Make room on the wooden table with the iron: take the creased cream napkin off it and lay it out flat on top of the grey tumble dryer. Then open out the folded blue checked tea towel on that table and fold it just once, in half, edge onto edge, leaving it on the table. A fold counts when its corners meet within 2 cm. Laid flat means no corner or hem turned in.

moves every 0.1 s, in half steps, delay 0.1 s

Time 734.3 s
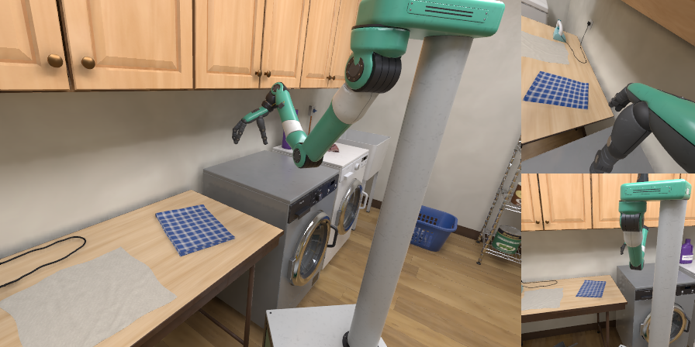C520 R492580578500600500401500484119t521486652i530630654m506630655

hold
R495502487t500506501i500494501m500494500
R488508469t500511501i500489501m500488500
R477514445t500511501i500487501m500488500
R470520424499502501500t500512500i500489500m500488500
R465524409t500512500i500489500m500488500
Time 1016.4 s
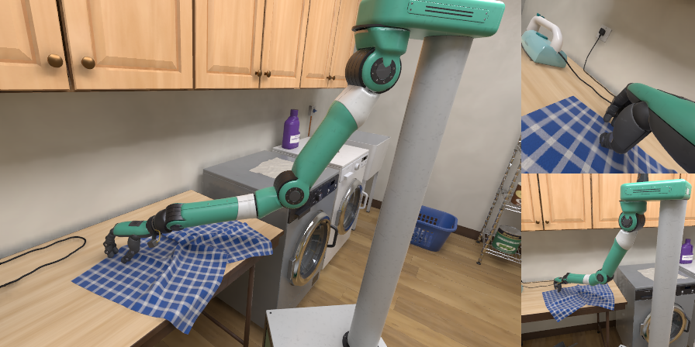C520 R389654448463593504409463518024t522536653i530581654m506581655

R475500523t499499500
R472498523
R474498522t499499500
R474498522
R474498522
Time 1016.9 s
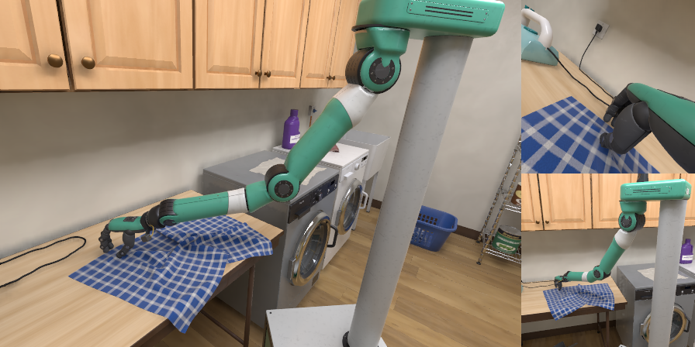C520 R382654454463593504409463518025t521535653i530581654m506581655

R472498521
R472498521
R471502522
R472502521
R476500519
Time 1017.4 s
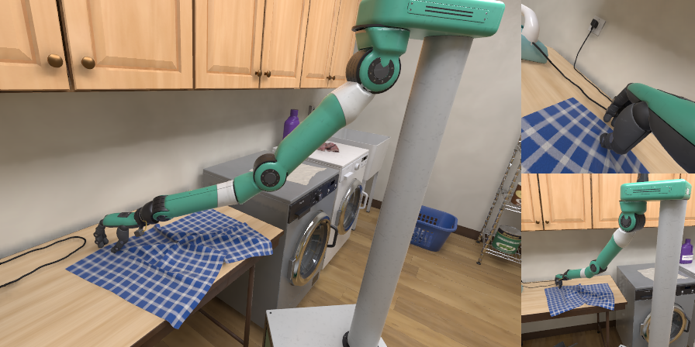C520 R374654460463593505409463517025t521535653i530581654m506581655

R481500518t501500500
R489500512
hold
hold
Rt499500500
R500496500
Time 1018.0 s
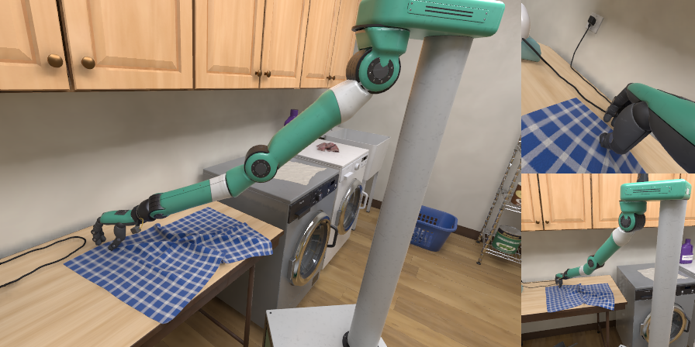C520 R371654463463593505409463518025t522535653i530581654m506581655

R503482500
R506464500
R516450504
R523444511500502500500
R540456530498506496500
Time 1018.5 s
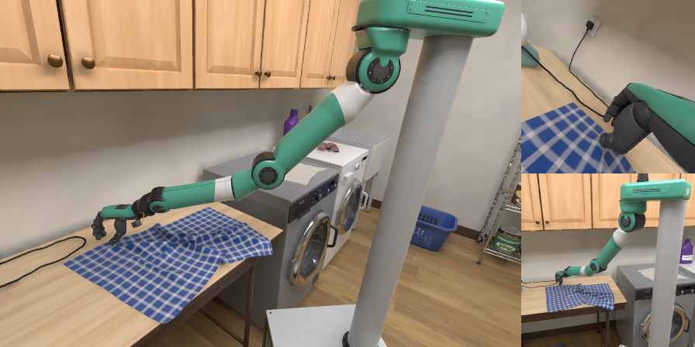C520 R374645463463593505409463518025t521535653i530581654m506581655

R552470549498510493500
R561480561498514490500
R566484565500514489500
R566486565498514490500
R566488567498514490500
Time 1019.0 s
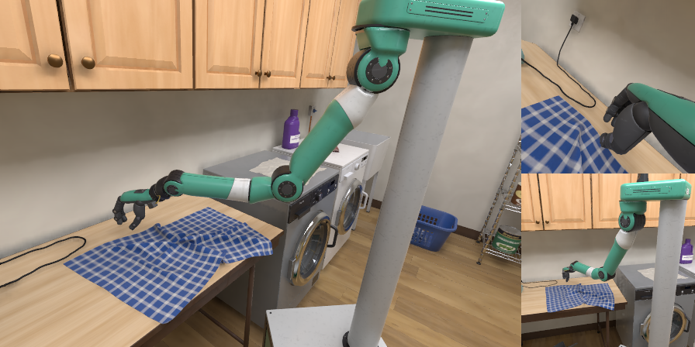C520 R390638478471595506409470528025t521535653i530581654m506581655

R566488567500514489500
R564486566500514489500
R561488563500514489500
R557488559498514490500
R544492547500510492500
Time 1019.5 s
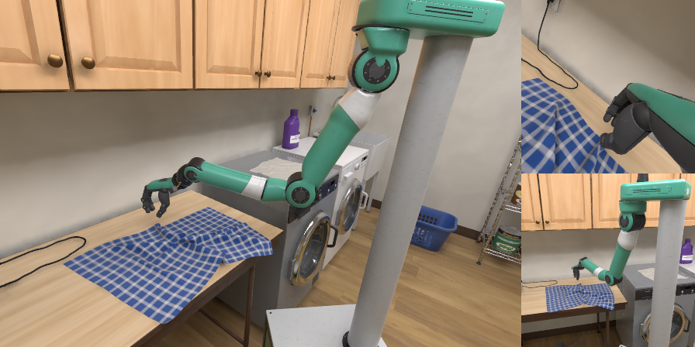C520 R409634495480598507411479539025t521535653i530581654m506581655

R529496533500506494500
R513498518500504497500
hold
hold
hold
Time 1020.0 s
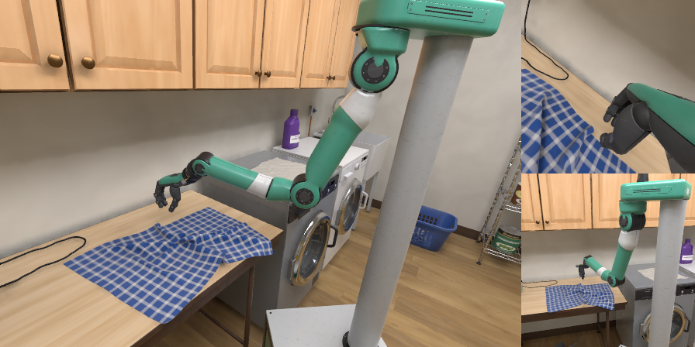C520 R414633501483598508412482543025t521535653i530581654m506581655

R508504515501504499500
R518506533500506500500
R530510553499508499500
R537514568499510499500
R542516575499512501500
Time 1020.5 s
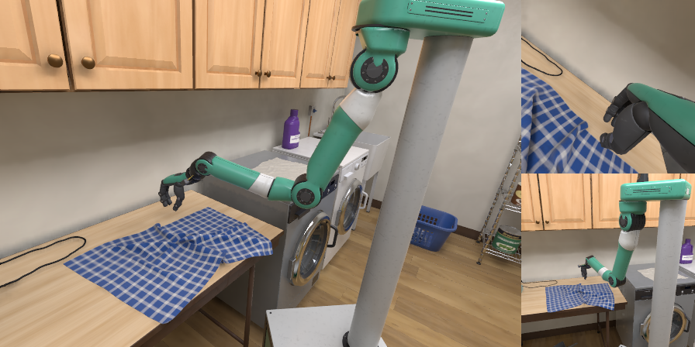C520 R419635509485598508414483548025t521535653i530581654m506581655

R545516578500514500500
R543516579500514500500
R543518579500512500500
R543516579500512500500
R543516579500514500500
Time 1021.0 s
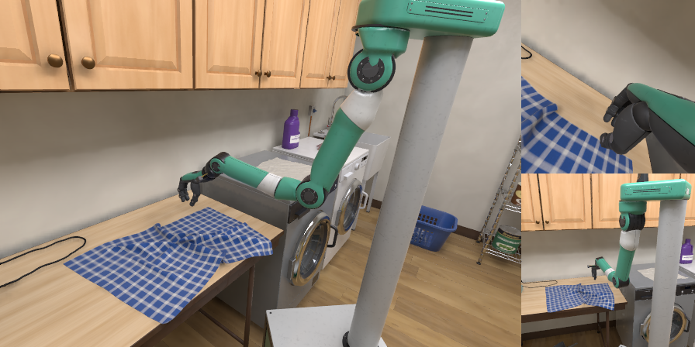C520 R432640531485599508420483558025t521535653i530581654m506581655

R542522575500512500500
R536528567501510499500
R528536552501506499500
R522542538
R513540524
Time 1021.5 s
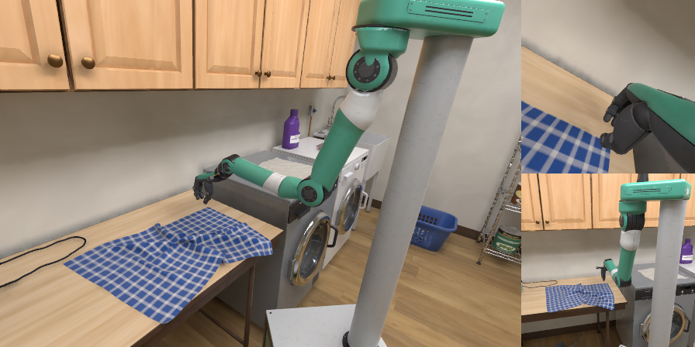C520 R442648549486599509425483565025t521535653i530581654m506581655

R506530514
R504522507
R501518501
R500510500
hold
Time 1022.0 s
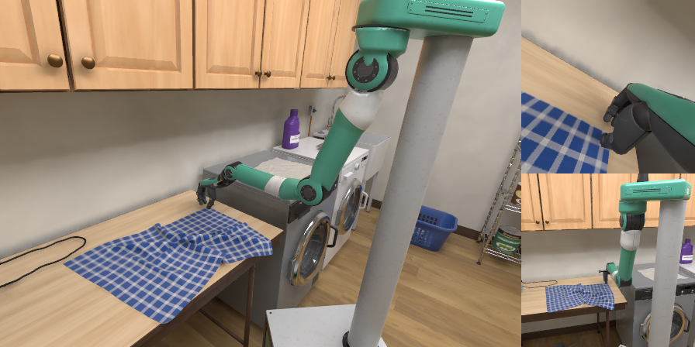C520 R444655552486599509426483565025t521535653i530581654m506581655

hold
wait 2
R499502499
R499504499
R500504500
Rt501500500
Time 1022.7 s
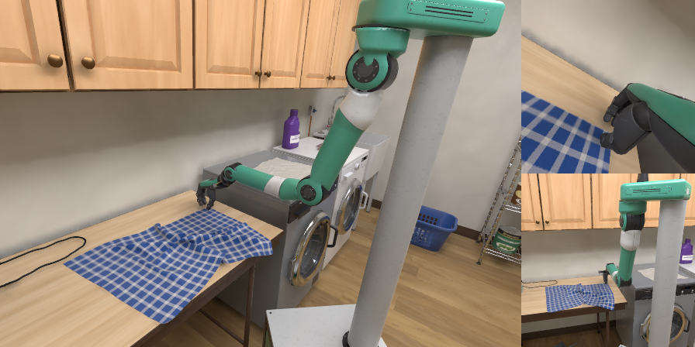C520 R443655552486599510426483565025t521535653i530581654m506581655

hold
R500504500
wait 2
R497506506
R492506520
R487506529
R487506532t500499501
R487504532
